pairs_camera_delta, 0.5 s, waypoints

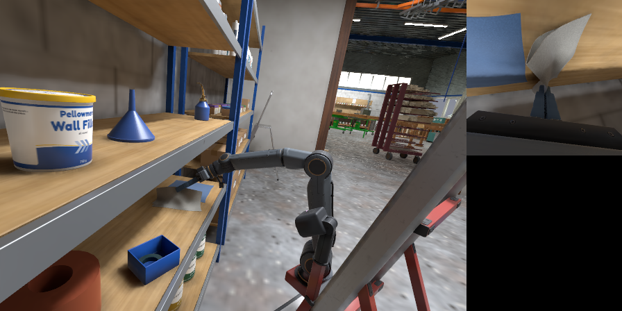R -268 166 1107, -88 47 -1, -1 -4 -100, 2. Camera 533, 11 -96 -25

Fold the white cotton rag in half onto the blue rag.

position x=-2 y=+28 z=+71 rotation rx=-2.0 ry=-0.2 rz=+0.1 grip=+18
